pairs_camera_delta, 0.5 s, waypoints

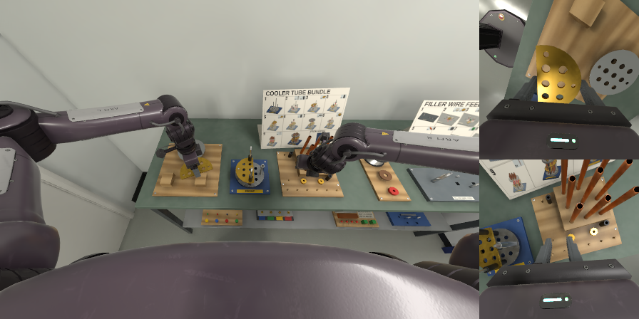R 264 30 647, 9 15 99, 98 17 -11, 29. L -189 27 679, 0 56 83, -38 -77 52, 83. Base. Head 0 56. Camera 1562, 0 -55 -83

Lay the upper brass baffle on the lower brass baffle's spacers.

R: position x=+106 y=+23 z=+50 rotation rx=+0.3 ry=-4.0 rz=-5.9 | L: position x=+92 y=-21 z=-21 rotation rx=+0.0 ry=+19.4 rz=+28.8 grip=-8 | base forward=+0 left=+0 turn_left=+0.0
